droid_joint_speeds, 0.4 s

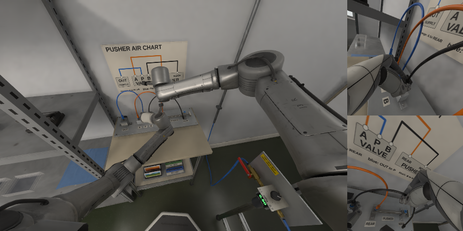R joints 97 23 -97 88 51 -73 105, 741 85 255, 14 -1 -99, 98 -12 14, 0, tips 17 44 135, 18 55 135, 7 48 67, -11 46 60. L joints 29 7 -30 78 -40 -89 146, 738 215 91, 79 6 -61, 7 -100 0, 0, tips 17 -38 134, 17 -61 135, 7 -49 68, -11 -46 61. Torso joints 818. Base. Head 3 44. Camera 138 5 670, 71 4 -70, 5 -100 0

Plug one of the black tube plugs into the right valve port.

[0.00, 0.00, 0.00, -0.01, 0.00, 0.00, 0.00, 1.00, 0.000, 0.000, 0.000, 0.000, 0.000, 0.000, 0.000, 0.000, 0.000, 0.000, 0.000, 0.000, -0.01, 0.00, -0.01, -0.03, -0.01, 0.02, 0.03, 1.00, 0.000, 0.000, 0.000, 0.000, 0.003, 0.000, 0.000, 0.000, 0.000, 0.000, 0.000, 0.000, 0.000, 0.000, 0.000, 0.000, 0.00, 0.00]
